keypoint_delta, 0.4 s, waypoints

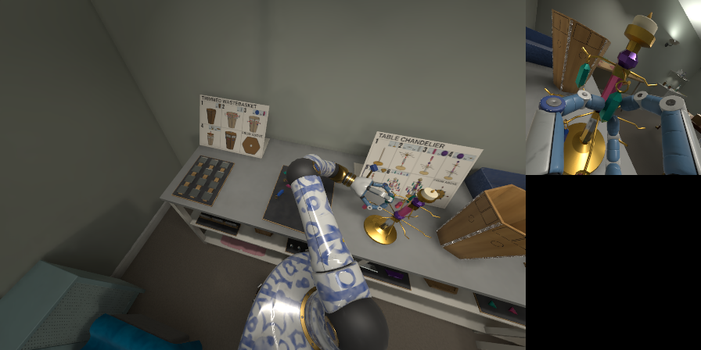R 486 593 331, 75 -2 -66, -66 7 -75, 24, tips 0 -22 132, 17 9 132, -17 9 132. Base. Head 20 52. Camera 1607, 0 79 62, 100 0 0

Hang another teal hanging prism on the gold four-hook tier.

R498505498499489500506487506t500502499i500500500m501499500 B500500500
